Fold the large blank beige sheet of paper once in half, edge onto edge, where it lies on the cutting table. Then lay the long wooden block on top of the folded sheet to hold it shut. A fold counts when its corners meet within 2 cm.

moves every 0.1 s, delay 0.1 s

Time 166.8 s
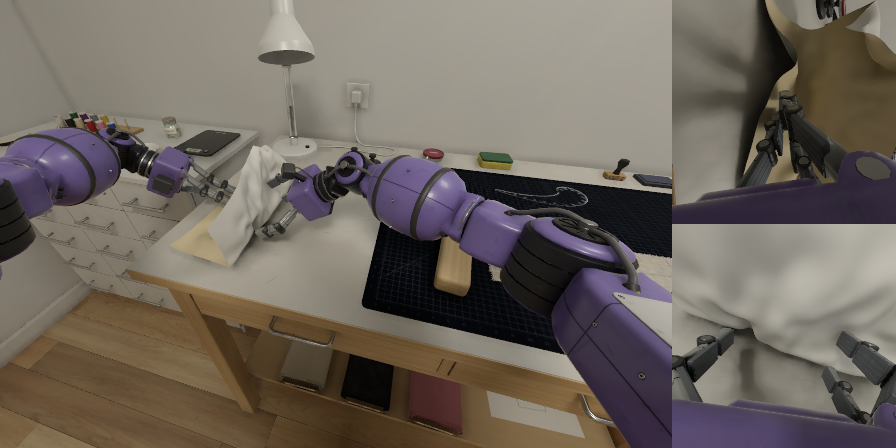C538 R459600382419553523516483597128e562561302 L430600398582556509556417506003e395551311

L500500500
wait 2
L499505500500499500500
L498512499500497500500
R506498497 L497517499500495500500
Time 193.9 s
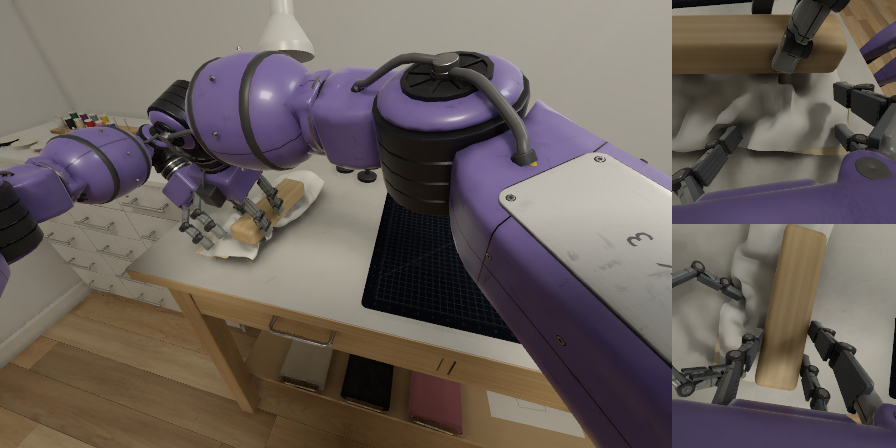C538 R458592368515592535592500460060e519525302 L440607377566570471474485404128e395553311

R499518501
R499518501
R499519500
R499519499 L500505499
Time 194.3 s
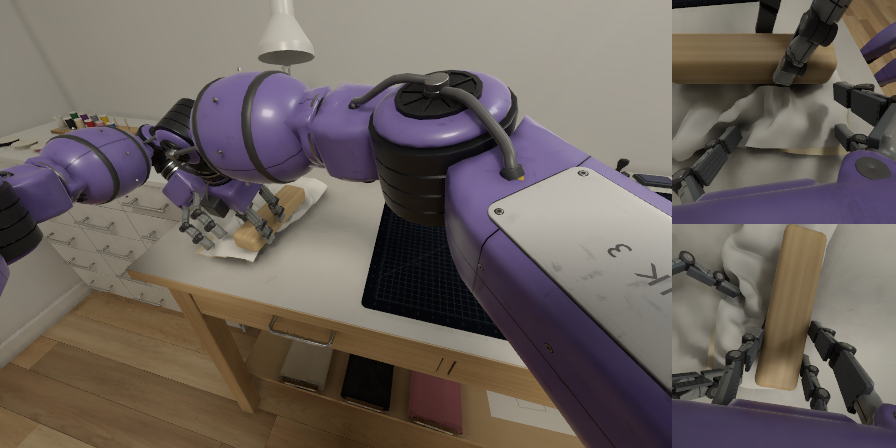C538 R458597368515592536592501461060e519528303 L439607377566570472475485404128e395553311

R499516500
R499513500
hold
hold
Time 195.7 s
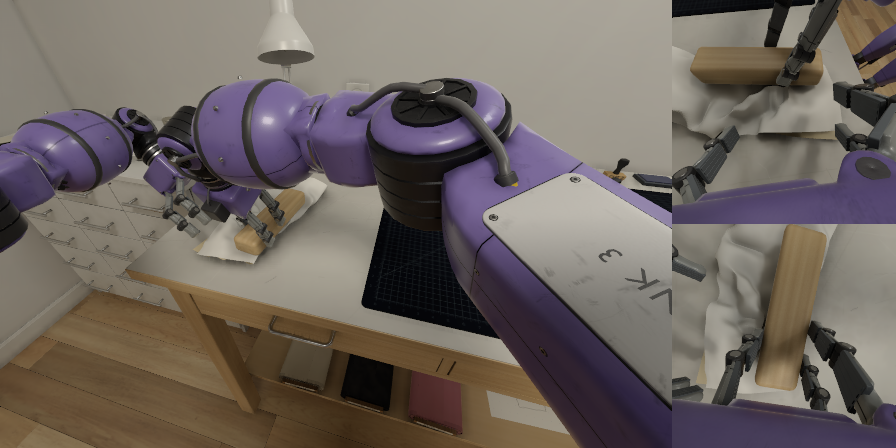C538 R458598368515592536592500461060e519528302 L431597381567571479482488402127e394548311

L501488537505482499460
L503490541505481499463
L504490542505480499462
L505489542506479498500
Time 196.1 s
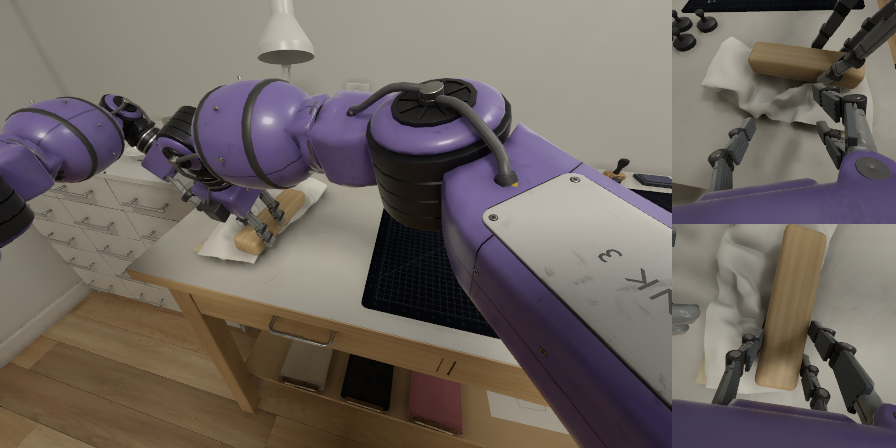C538 R458598368515592536592500461060e519528302 L431592397571571502508495400076e396547312

L504490539505481498500
L502494525503488499500
hold
hold
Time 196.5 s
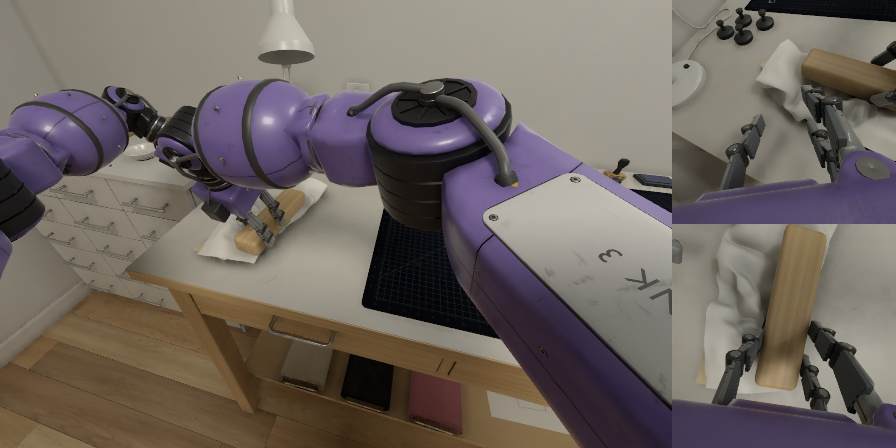C538 R457598368515592536592500461060e519528302 L433588410570569521529499404060e397546313

hold
hold
hold
L500501501
L500502501
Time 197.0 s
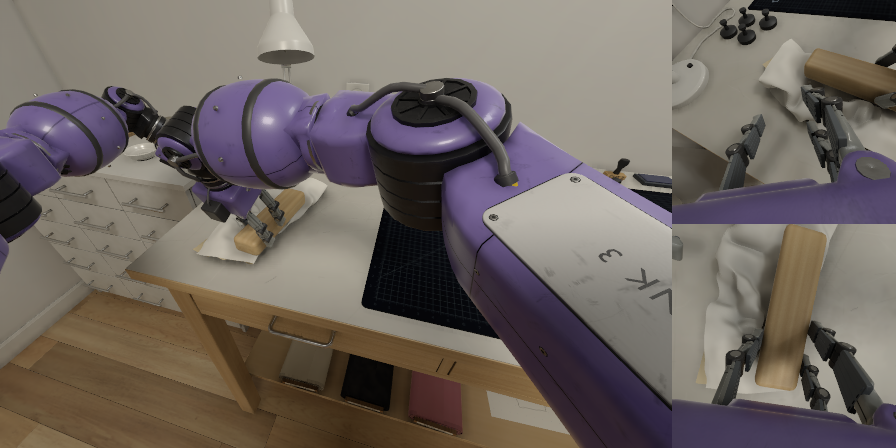C538 R457598368515592536592500461060e519528302 L433589410570568522530500405060e397546313

hold
hold
hold
R500499500
R500495499
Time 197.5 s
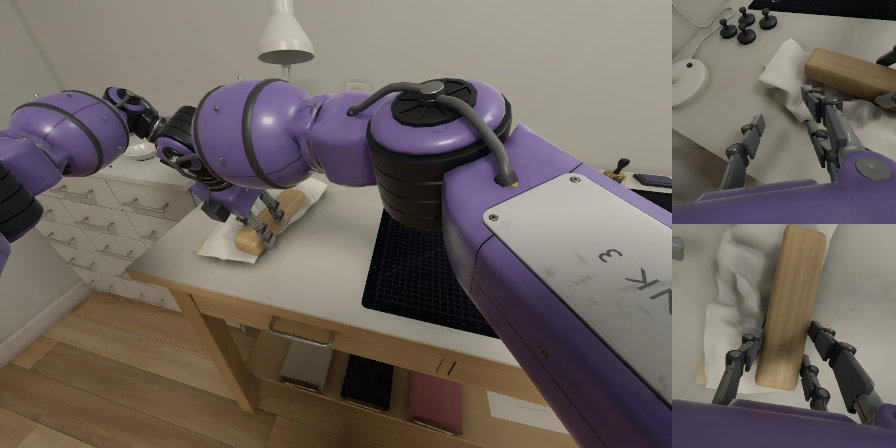C538 R457598367515592535592500461060e519528302 L433589410570568522530500405060e397547313

R500491500
R500489500
R500492500
hold
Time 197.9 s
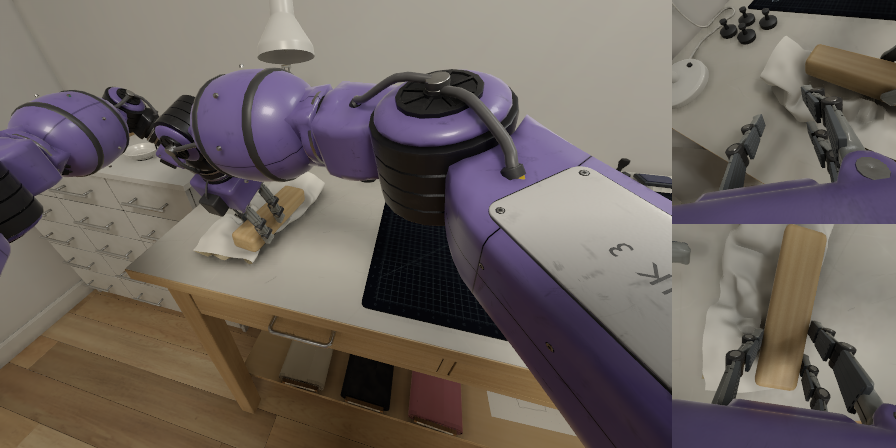C538 R457595367515593534592500461060e519527302 L433589410570568522530500405060e397546313

hold
hold
hold
R500499500
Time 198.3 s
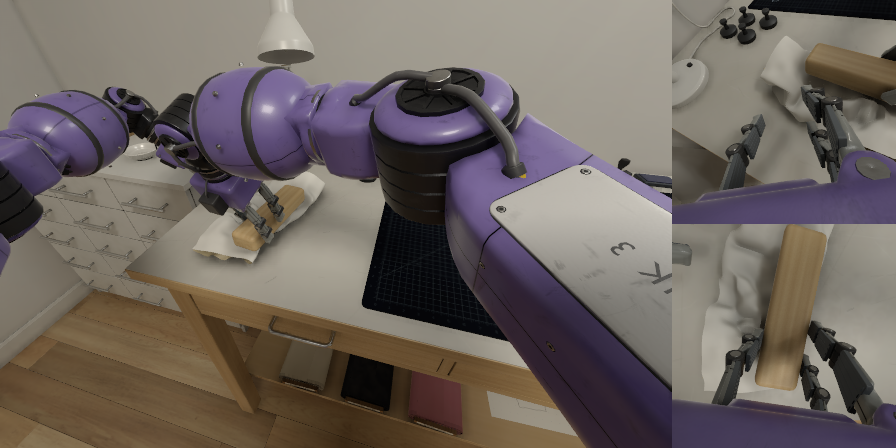C538 R457595367515593534592500461060e519526302 L433589410570568522530500405060e397546313

R500505500 L503497501500497501500
R502510500501499500500 L506494501499495502500
R508508497501494500500 L506493501499495503500
R515502495501487500500 L506493501499495503500
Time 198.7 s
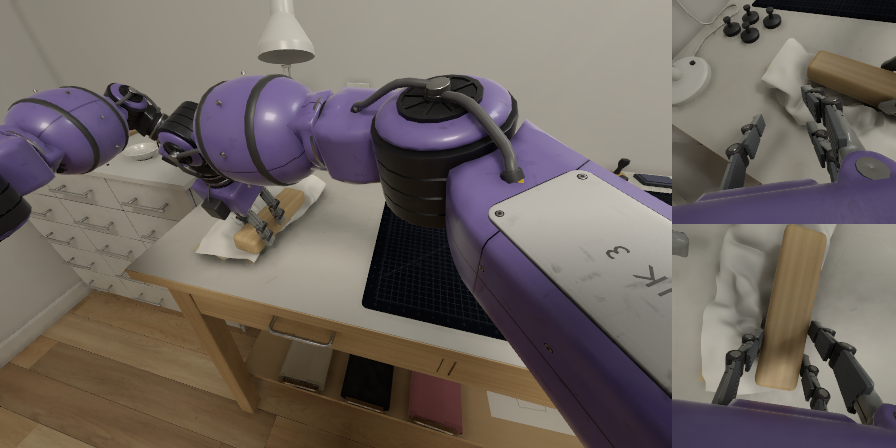C538 R459598367513592536593500464060e523527303 L435587411566571525535500406060e395544311

R518500493500484500500 L507493501499495502500
R518500494499485500500 L507492501499494502500
R517500494499485499500 L506493501499494502500
R517500494500484499500 L506493501499495502500
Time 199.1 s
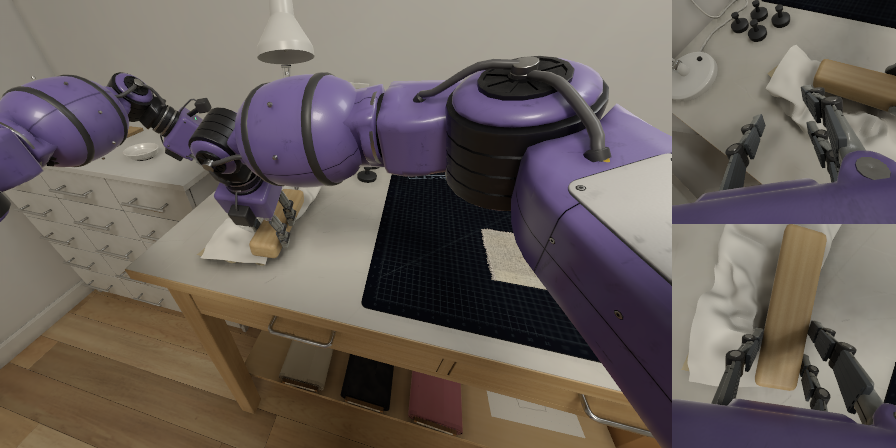C538 R466598364504592538599500488060e538525305 L438584411562573529543500410060e393541309

R518500495500484500500 L506493502499495502500
R519500496499485500500 L507493502499495503500
R518500496499485499500 L507493502499495503500
R516500496500485499500 L506494501499495502500
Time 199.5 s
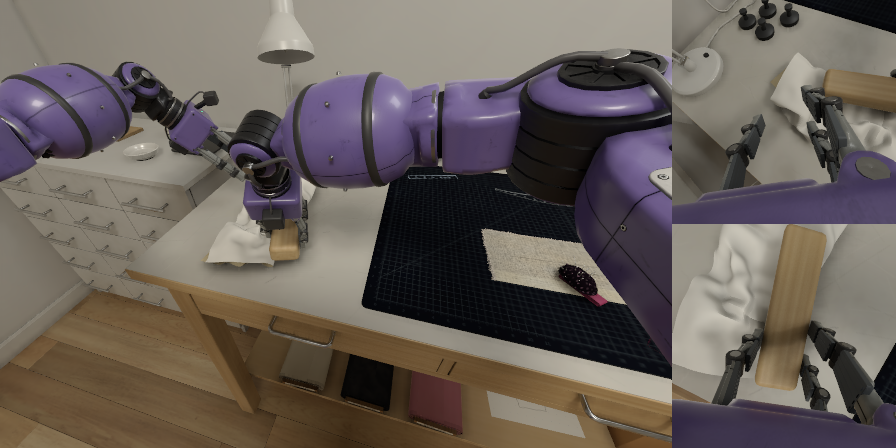C538 R474598362495592538599500512060e552524304 L440581412556576532550500413060e392539309

R510500498500491500500 L503496500500497501500
R504500499499498500500 L501498500
R500500500
hold
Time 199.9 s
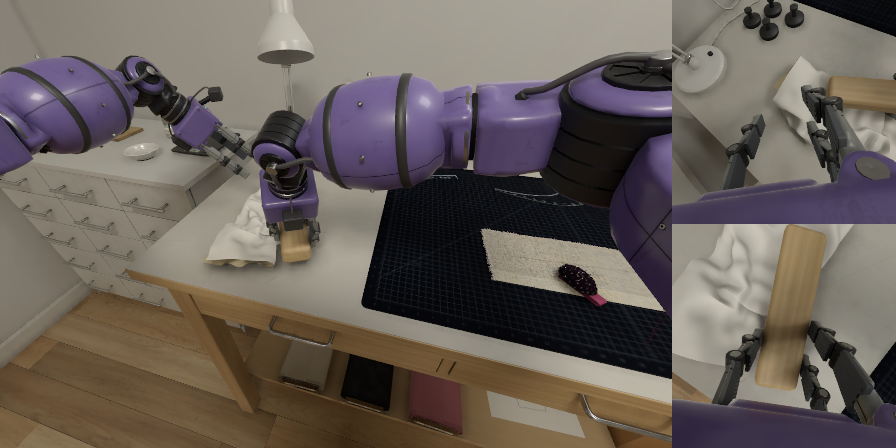C538 R477598362492593537598500520060e556524304 L442580412555577534552500415060e392538309

hold
hold
R500500500
L499500500
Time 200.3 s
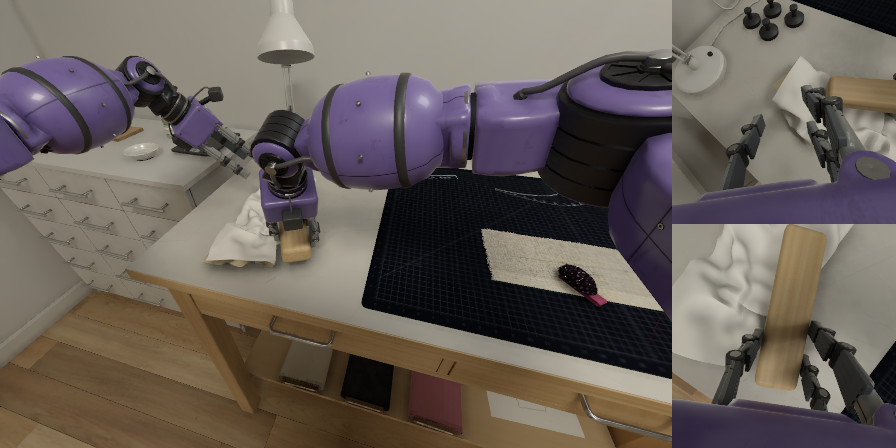C538 R477598362492593537598500520060e556524304 L442580412555577534552500415060e392538309

hold
hold
hold
hold
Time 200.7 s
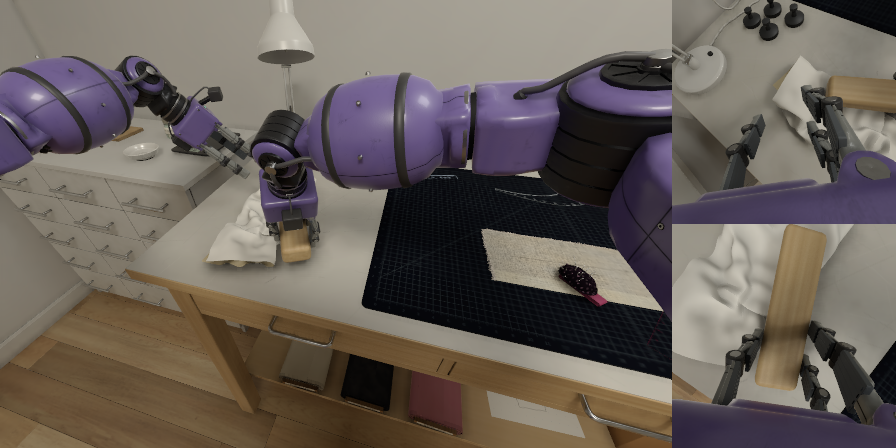C538 R477598362492593537598500520060e556524304 L441580412555577534552500415060e392538309

hold
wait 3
R500490500500496500500
R499481500500490500500
R498479502500485500500 L500499499
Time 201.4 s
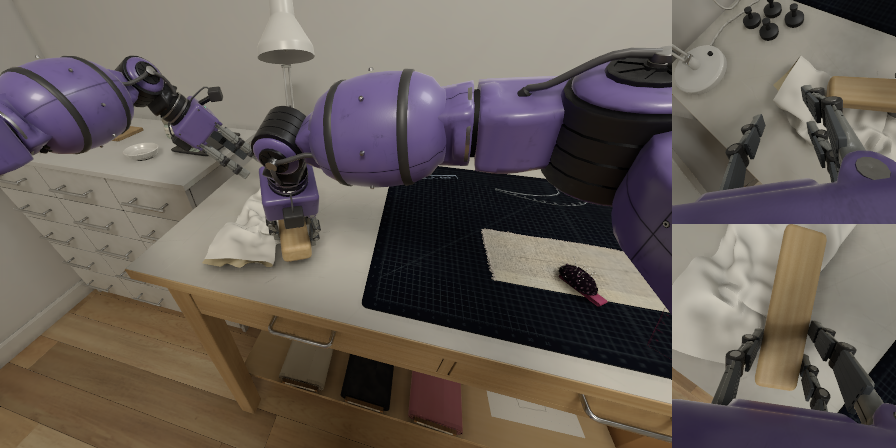C538 R477595362490593536596500527060e558523303 L441580412555577534552500415060e392538308

R498486502500480500500
R498491502501475500500e513503498
R499496503501472500500e513505498
R499500504501473501500e509510500
